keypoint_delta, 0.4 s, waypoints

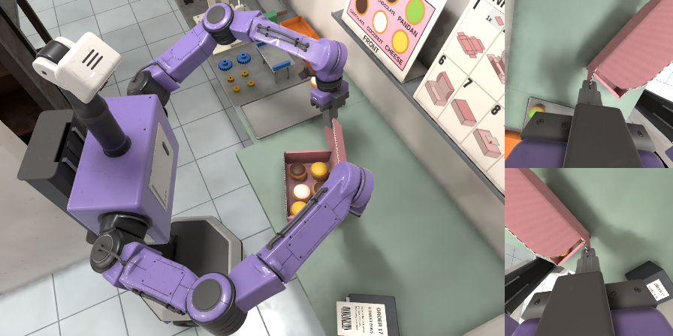R 163 838 390, 10 97 24, 85 4 -53, 2. L 162 840 656, 10 97 -23, -84 -4 -55, 2. Base. Camera 1018, -7 85 52, 100 8 0

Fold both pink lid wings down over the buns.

R464505528549498477528497469 L463503470550498524528496531 B500500500
